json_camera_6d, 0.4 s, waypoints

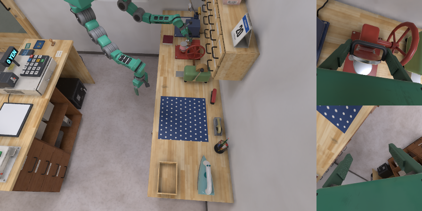R -121 -127 1267, 1 47 89, -57 73 -38, 104. L 324 -677 1689, 66 39 64, -7 88 -46, 89. Base. Camera 1392, -1 -47 -88
{"right": {"position": [-0.121, -0.127, 1.267], "rotation": [0.823, 0.499, -0.272, -0.568, 0.731, -0.377], "gripper": 0.104}, "left": {"position": [0.324, -0.677, 1.689], "rotation": [0.749, -0.262, -0.608, -0.066, 0.884, -0.463], "gripper": 0.089}, "base": [0.000, 0.000, 0.000]}

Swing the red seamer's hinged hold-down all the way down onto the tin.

{"right": {"position": [-0.121, -0.127, 1.267], "rotation": [0.823, 0.498, -0.273, -0.568, 0.731, -0.377], "gripper": 0.104}, "left": {"position": [0.277, -0.676, 1.698], "rotation": [0.663, -0.308, -0.682, -0.065, 0.884, -0.463], "gripper": 0.084}, "base": [0.000, 0.000, 0.000]}
